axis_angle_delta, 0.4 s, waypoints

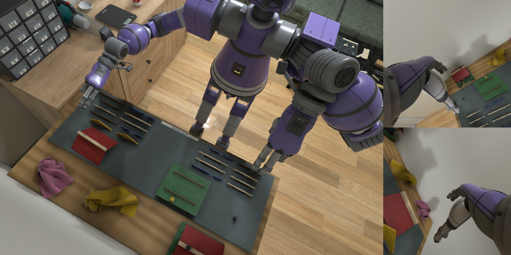R 440 -461 221, 61 -34 -72, 78 40 47, 96, tips 15 -12 123, 23 106 124, 6 106 125, -10 40 66. L 445 171 478, 0 0 -100, -100 0 0, 96, tips 15 12 123, 23 -106 124, 6 -106 125, -10 -40 66. Base. Camera 739 54 970, -46 -13 -88, -45 89 11

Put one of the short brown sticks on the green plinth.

right position: -6.6 -1.6 -7.4; rotation: 0.63 0.71 -0.32 31.3; thumb: 0.0 0.0 0.0; index: 0.0 0.0 0.0; middle: 0.0 0.0 0.0; ring: 0.0 0.0 0.0
left position: 0.0 0.0 0.0; thumb: 0.0 0.0 0.0; index: 0.0 0.0 0.0; middle: 0.0 0.0 0.0; ring: 0.0 0.0 0.0
